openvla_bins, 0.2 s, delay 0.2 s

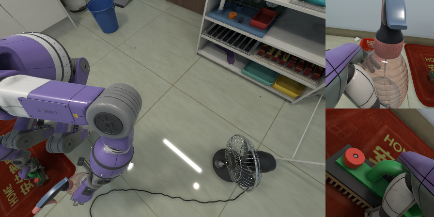R -873 446 948, 6 37 93, -61 75 -26, 46, tips 19 11 124, 21 72 125, 4 71 125, -12 70 121. L -348 325 587, -51 15 85, 36 -86 37, 81, tips 15 -1 124, 21 -96 125, 4 -97 125, -12 -91 122. Base. Camera 1013, -6 -43 -90

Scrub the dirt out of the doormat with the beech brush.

151 137 123 128 128 128 82 128 128 128 128 128 128 128 128 128 128 128 128 128 128 128 128 128 128 174 128 128 128 128 128 128 128 128 128 128 128 128 128 128 128
